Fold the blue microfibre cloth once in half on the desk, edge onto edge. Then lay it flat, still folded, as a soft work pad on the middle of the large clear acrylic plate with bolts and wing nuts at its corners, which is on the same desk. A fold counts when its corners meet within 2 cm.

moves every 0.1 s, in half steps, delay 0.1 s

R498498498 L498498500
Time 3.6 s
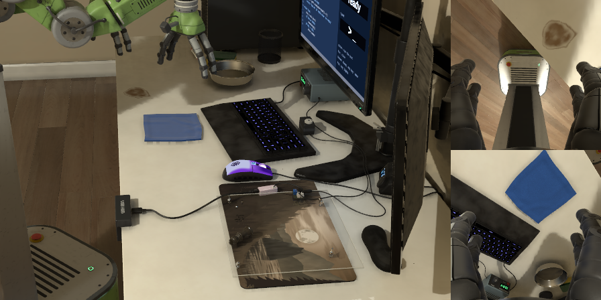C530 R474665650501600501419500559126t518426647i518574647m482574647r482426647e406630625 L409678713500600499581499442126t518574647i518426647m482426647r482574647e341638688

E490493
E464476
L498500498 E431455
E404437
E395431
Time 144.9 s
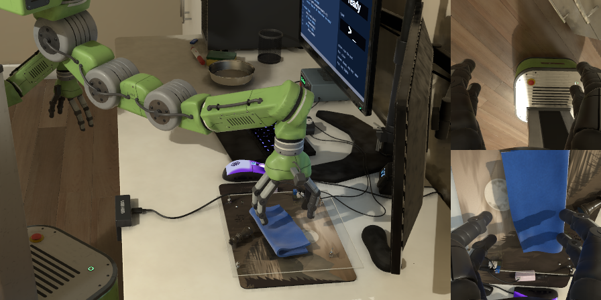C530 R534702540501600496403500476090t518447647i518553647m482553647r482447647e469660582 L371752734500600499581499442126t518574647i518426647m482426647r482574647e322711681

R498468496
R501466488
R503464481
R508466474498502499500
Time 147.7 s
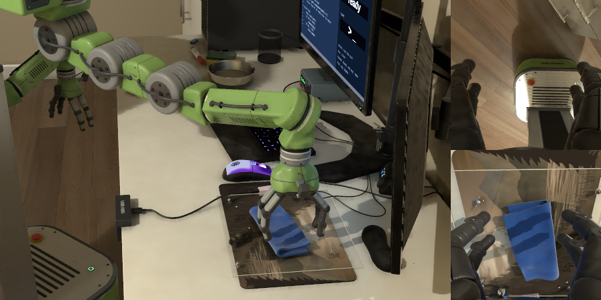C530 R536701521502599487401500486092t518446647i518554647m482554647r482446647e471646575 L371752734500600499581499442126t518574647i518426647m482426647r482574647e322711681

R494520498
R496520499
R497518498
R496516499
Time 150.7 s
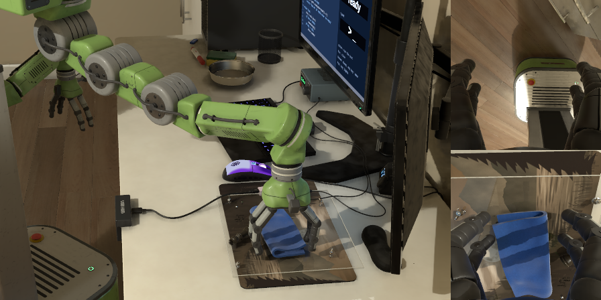C530 R532706518502599487401500486092t518446647i518554647m482554647r482446647e469651573 L371752734500600499581499442126t518574647i518426647m482426647r482574647e322711681

R503472502498494499500
R502482501498494499500
hold
hold
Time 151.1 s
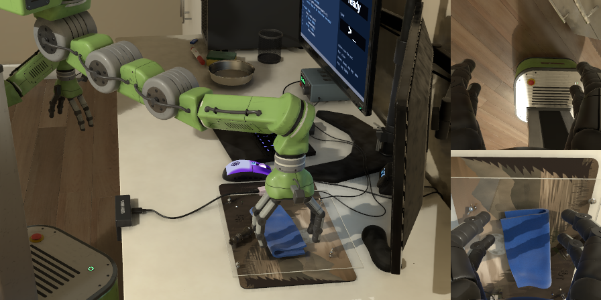C530 R533702518503599486402501483092t518446647i518554647m482554647r482446647e470650574 L371752734500600499581499442126t518574647i518426647m482426647r482574647e322711681

R497494505503500499500t500502500i500498500m500497500r500503500
R497494512t500508500i500492500m500492500r500508500
R495494514504500501500t500511500i500489500m500488500r500512500
R496498517506498502500t500509500i500488500m500488500r500512500
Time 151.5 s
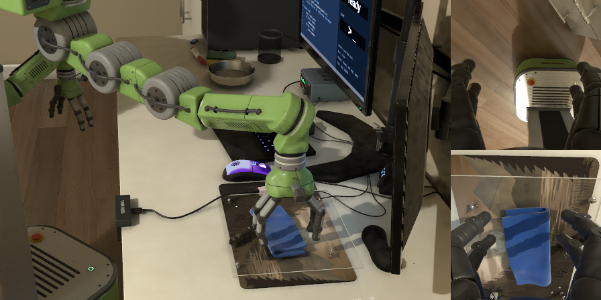C530 R533701519503599487402501483083t518451647i518550647m482549647r482451647e470651574 L371752734500600499581499442126t518574647i518426647m482426647r482574647e322711681

R498492518506498502500t500506500i500488500m500488500r500512500
R494496523506498502500t500504500i500488500m500488500r500512500
R493498524506498502500t500504500i500488500m500488500r500512500
R493500524508498503500t500508500i500488500m500488500r500512500
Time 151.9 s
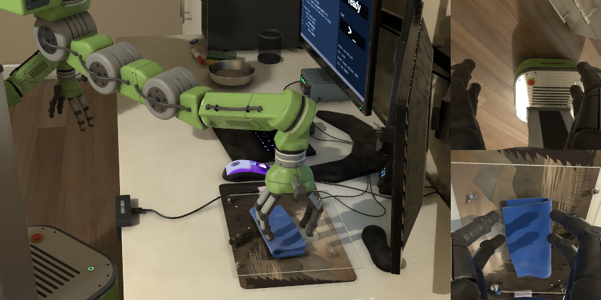C530 R533701523502600492402501481060t518459647i518536647m482535647r482465647e470652575 L371752734500600499581499442126t518574647i518426647m482426647r482574647e322711681

R493498524508498503500t500512500i500488500m500488500r500512500
R492500526507496500500t500512500i500488500m500488500r500512500
R493502524507496500500t500512500i500494500m500495500r500505500
R493504522506498502500t500511500i500495500m500496500r500505500
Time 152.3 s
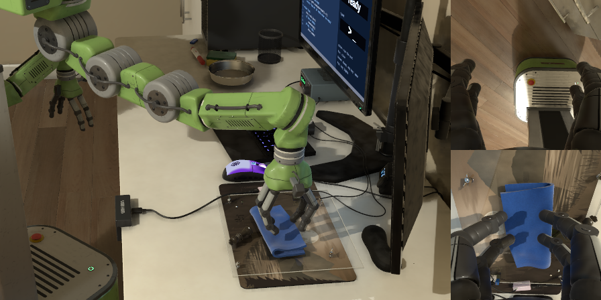C530 R532701528501600497402501479033t518472647i518522647m482521647r482479647e469654576 L371752734500600499581499442126t518574647i518426647m482426647r482574647e322711681

R495506518506498502500t500506498i500490497m500491497r500509497
R497510515506498502500t500502500i500498500m500498500r500502500
R498510513t500503499i500496499m500497499r500503499
R498508511t500510497i500489496m500489496r500511496
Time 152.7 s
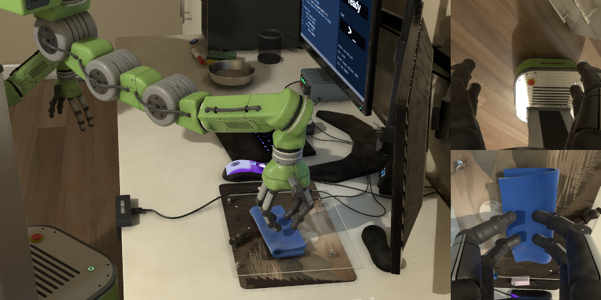C530 R532703531500600501402500478019t518480646i518516646m482516646r482484646e469655576 L371752734500600499581499442126t518574647i518426647m482426647r482574647e322711681

R497506508t500499500i500501500m500501500r500499500
Rt500498502i500505502m500505502r500495502
R496500502t500496502i500508503m500508503
hold
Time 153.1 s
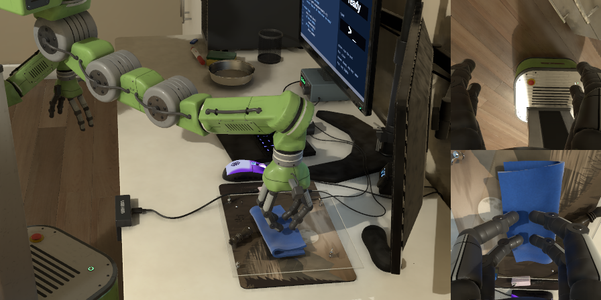C530 R532704533500600501402500478017t518482646i518515646m482516646r482484646e469657577 L371752734500600499581499442126t518574647i518426647m482426647r482574647e322711681

hold
R497500501
R498502499
R498504499
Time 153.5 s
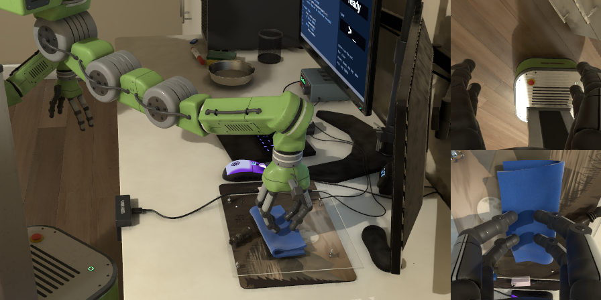C530 R532705533500600501402500478019t518482646i518517647m482518647r482482647e469657577 L371752734500600499581499442126t518574647i518426647m482426647r482574647e322711681

R498504499
R497506501
R499506502
R498506503
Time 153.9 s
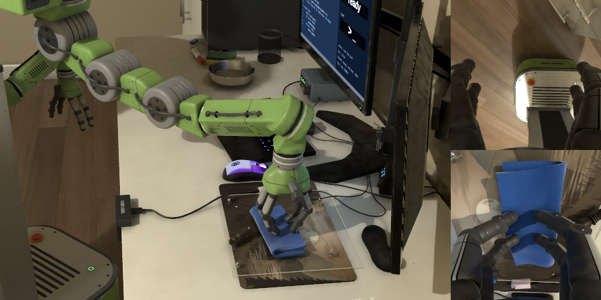C530 R532706532500600501402500478019t518482646i518517647m482518647r482482647e469657577 L371752734500600499581499442126t518574647i518426647m482426647r482574647e322711681

R498504503
R496504502
hold
hold
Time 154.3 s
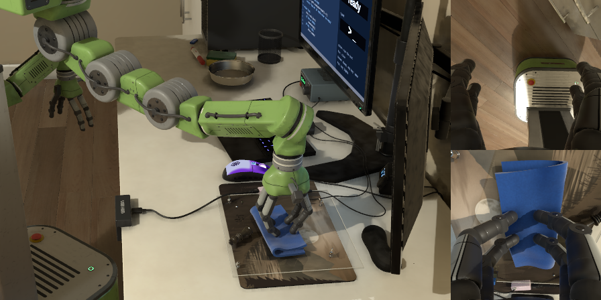C530 R532707533500600501402500478019t518482646i518517647m482518646r482482647e469658577 L371752734500600499581499442126t518574647i518426647m482426647r482574647e322711681

hold
R499502502t500500501i500501500
R501502503502502501500
R502502504
R503502507500504500500
R506502509r500499500
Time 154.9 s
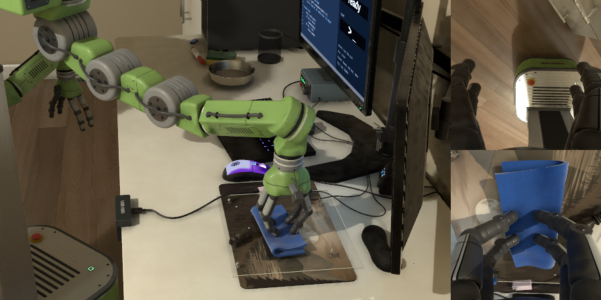C530 R532707533500600501402500479019t518483647i518518647m482518647r482483646e470657577 L371752734500600499581499442126t518574647i518426647m482426647r482574647e322711681

R508502510500504500500t500499500
R508502510500506500500t500498500
R505504511500506500500
R506502509501506498500
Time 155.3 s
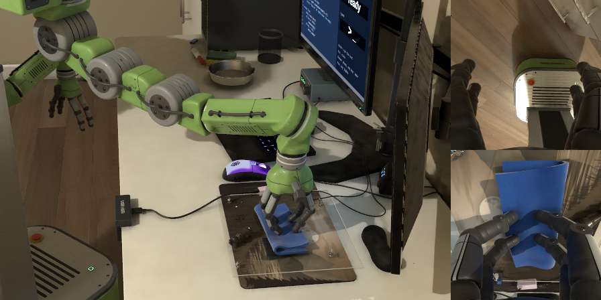C530 R534707535500600501402500483019t518483647i518518647m482518647r482483646e471656578 L371752734500600499581499442126t518574647i518426647m482426647r482574647e322711681

R507502507501506498500r500498501
R507502507500504500500
R507502507500504500500
hold
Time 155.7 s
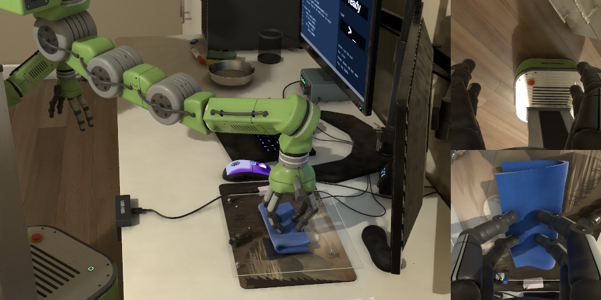C530 R536707536500600501401500486020t518482646i518518647m482518647r482482646e472655578 L371752734500600499581499442126t518574647i518426647m482426647r482574647e322711681

R501502506
Rt501498500
R499502502
hold
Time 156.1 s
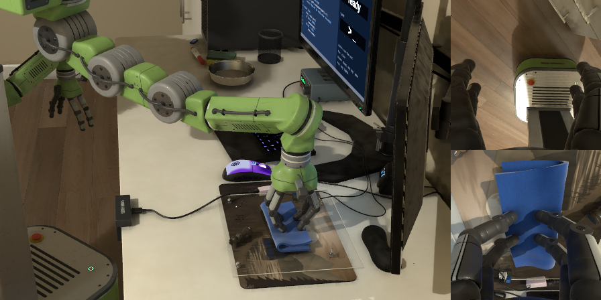C530 R536707537500600501401500487020t519482646i518518647m482518647r482482646e472655579 L371752734500600499581499442126t518574647i518426647m482426647r482574647e322711681

Rt500499501r500498501
hold
R497496501
R497490501
R498484499r500498500
